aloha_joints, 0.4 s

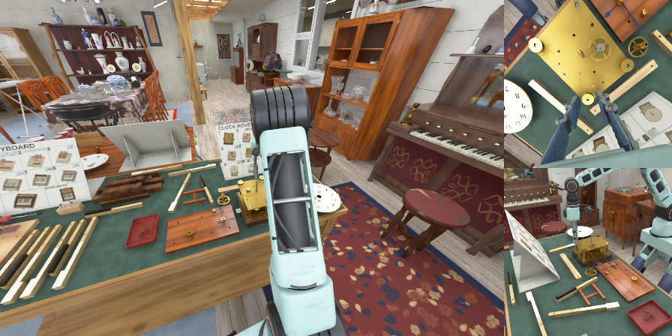R joints 9 33 -13 81 7 67 8, 560 -169 120, 0 0 -100, 51 86 0, 37. Torso joints 230. Base. Camera 2 103 602, 76 -30 -58, -37 -93 0
[0.162, 0.580, -0.220, 1.411, 0.131, 1.170, 0.132, 0.27, 0.230, 0.000, 0.000, 0.000]

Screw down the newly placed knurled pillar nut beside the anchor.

[0.162, 0.579, -0.220, 1.414, 0.130, 1.168, 0.132, 0.00, 0.230, 0.000, 0.000, 0.000]
